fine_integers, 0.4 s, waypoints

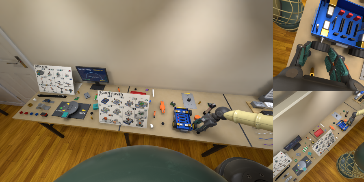R 418 -584 822, 10 31 -94, 96 -30 0, 54. Base. Camera 128 -34 1675, 66 -11 -74, -18 -98 -1
41817,-58423,82236,-23478,-17300,-3940,5430,0,0,0

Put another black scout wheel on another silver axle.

42252,-57419,82201,-23440,-17269,-4021,4463,0,0,0
